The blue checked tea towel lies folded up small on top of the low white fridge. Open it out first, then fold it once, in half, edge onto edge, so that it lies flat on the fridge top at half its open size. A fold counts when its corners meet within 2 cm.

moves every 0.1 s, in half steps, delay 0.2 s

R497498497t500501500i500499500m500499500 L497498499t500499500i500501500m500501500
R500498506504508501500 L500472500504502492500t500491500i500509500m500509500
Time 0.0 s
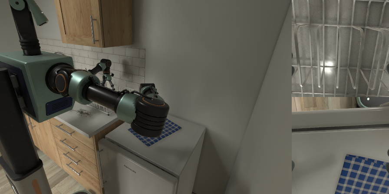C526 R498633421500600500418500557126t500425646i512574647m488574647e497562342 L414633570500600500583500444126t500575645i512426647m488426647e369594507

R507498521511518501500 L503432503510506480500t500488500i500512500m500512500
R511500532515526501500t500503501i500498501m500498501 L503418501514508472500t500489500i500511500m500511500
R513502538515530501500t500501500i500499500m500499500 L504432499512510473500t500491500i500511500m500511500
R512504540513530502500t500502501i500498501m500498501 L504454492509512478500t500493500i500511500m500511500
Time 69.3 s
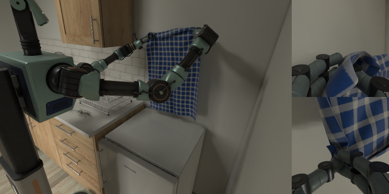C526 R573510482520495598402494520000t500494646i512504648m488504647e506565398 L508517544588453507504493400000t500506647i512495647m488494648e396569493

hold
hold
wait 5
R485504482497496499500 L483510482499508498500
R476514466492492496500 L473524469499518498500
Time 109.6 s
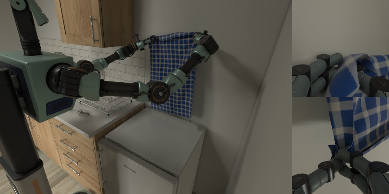C526 R573514485514487598401498514000t500494645i512504648m488504647e506567400 L512522551590462520518491402000t500506647i512495647m488494648e397565494

R474548418480480496500 L470548430511536509500
R472556425478480497500 L469558435510538511500
R470558432478480497500 L467562440511538513500
R468562437476480498500 L463566443510536516500
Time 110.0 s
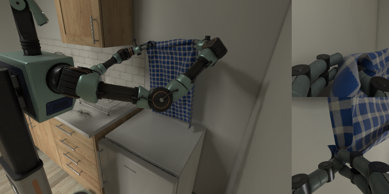C526 R569524469502501600400501502000t500494645i512504648m488504647e507569386 L508532537594466495494499400000t500506647i512495647m488494648e394576492

R464562438476480498500 L461566442508534516500
R458562440476480498500 L457564443508534516500
R455560442476478498500 L452562447506532517500
R450562445475476500500 L447562451506530517500
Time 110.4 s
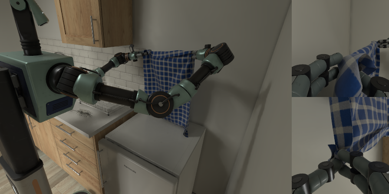C526 R562538457489517598401501488000t500494646i512504648m488504647e507570374 L501546526593477470470503405000t500506647i512495647m488494648e391584492

R448558452475476500500 L446560453505528515500
R445556458477476500500 L443558458505526513500
R440556461477474501500 L439558464504524511500
R435554465478472503500 L436554467503522509500
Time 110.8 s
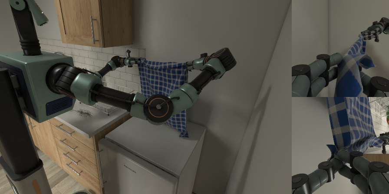C526 R554550447475532591403498474000t500494646i512504648m488504647e505570364 L492558516587487453453503412000t500506647i512495647m488494648e388592491

R432552468478470503500 L433552470503520509500
R429552472479470505500 L430552473504516507500
R429554472480470509500 L428552476504514505500
R429556472482470510500 L430550473503514503500
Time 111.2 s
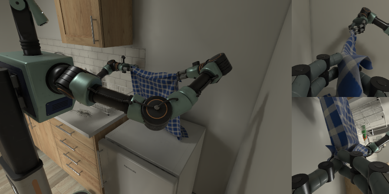C526 R539564439455546577412490455000t500494646i512504648m488504647e503569357 L478571509579496439439501421000t500506647i512495647m488494648e382600488

R432556468483470512500 L433550470503512503500
R435556465482470515500 L435552470501510504500
R437558465482472517500 L435552470501508502500
R435560465483476519500 L435554470501508502500
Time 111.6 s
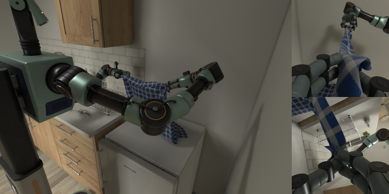C526 R525576433437551559424476439000t500494646i512504648m488504647e501571353 L464583503574500433433501426000t500505647i512495647m488494648e375610484

R438560466484478520500 L435552470503506501500
R437562465484480520500 L435552465503504503500
R438562468485484518500 L440552466504502505500
R437566465482486517500 L442554461504502505500
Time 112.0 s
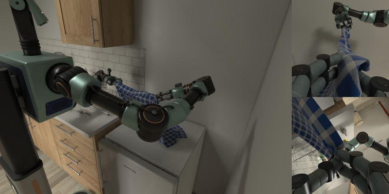C526 R512590426421546540441458431000t500494646i512504648m488503647e499574350 L450595497571501430430501429000t500505647i512495647m488494648e366619478

R440564461482486515500 L448550459506502504500
R440562459481486513500 L451548456506502506500
R441562457482484508500 L453548455506500506500
R442562454480484505500 L453546457506500506500
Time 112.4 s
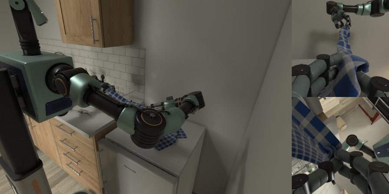C526 R501602419413540528452445431000t500494646i512504648m488503647e496576346 L440605490571506430430500429000t500505647i512495647m488494648e356627468

R444560454480484503500 L454544459506500506500
R446558449479484501500 L456542458506498506500
R448558448480484498500 L458542459506498506500
R449560450482486498500 L460538459508498506500
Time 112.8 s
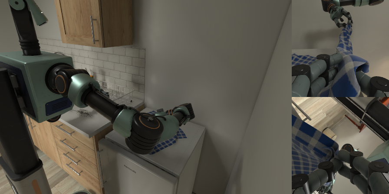C526 R489616410408538512463433435000t500494646i512504648m488503647e493577342 L431615481571513431430501429000t500505647i512495647m488494648e347631458

R450560452484490495500 L461538461506496506500
R452564453485492494500 L461536461506494506500
R452564453487494494500 L461536461506494504500
R453564455491498492500 L464534462504494505500
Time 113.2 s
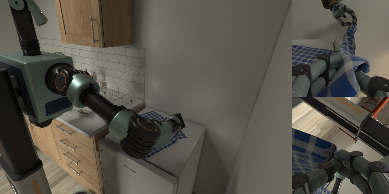C526 R477631398409540497469425442000t500494646i512504648m488503647e491578338 L422625471572520434432501426000t500505647i512495647m488494648e339633446

R453566455491500492500 L464534462504490505500
R453568455491502492500 L465532461504488505500
R455570454493504492500 L465532461502486506500
R457568454493506492500 L468530462500484506500
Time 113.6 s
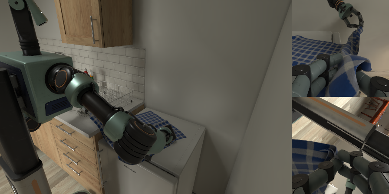C526 R468645389410543493466422447000t500494646i512504648m488503647e487578334 L415633463576525440437501422000t500505647i512495647m488494648e330631434

R460562457495506491500 L471526465500484506500
R474540473 L481516477
R490514491
hold
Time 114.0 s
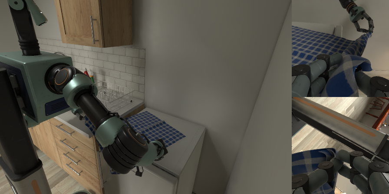C526 R459659379412548495460422452000t500494646i512504648m488503647e481581329 L409639456581529448446499416000t500505647i512495647m488494648e321627420

R501498502497500499500 L499500503
hold
hold
hold
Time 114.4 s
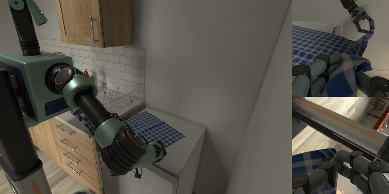C526 R459660379413548494460422453000t500494646i512504648m488503647e480581328 L409639456581529448446499416000t500505647i512495647m488494648e320626418

hold
L501500502500498500500
hold
hold
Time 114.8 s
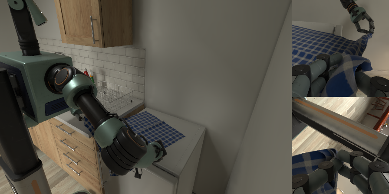C526 R459660379413549494460422453000t500494646i512504648m488503647e480581328 L408639455581529448446499416000t500505647i512495647m488494648e320626418

hold
hold
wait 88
R491506486 L488510485512506492500
R485514474497500497500 L477522470523510481500
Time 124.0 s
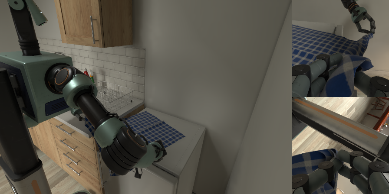C526 R459660379413548494460422453000t500494646i512504648m488503647e480581328 L409639456581529449447499415000t500505647i512495647m488494648e321626417

R482518466495500498500 L472526461528512478500
R482518466495500498500 L473528459528512478500
R483518468496500499500 L476526462525512481500
R483518468494500500500 L476526462525510481500
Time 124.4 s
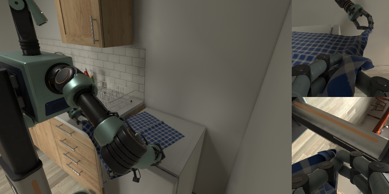C526 R457663374413549493459421454000t500494646i512504648m488503647e480580327 L405643450581527448443516420000t500505647i512495647m488494648e317623413

R483518468491500499500 L474526462524510483500
R483516470491500499500 L474526462520510485500
R489510480 L483516476511506490500
R496502493 L493506492
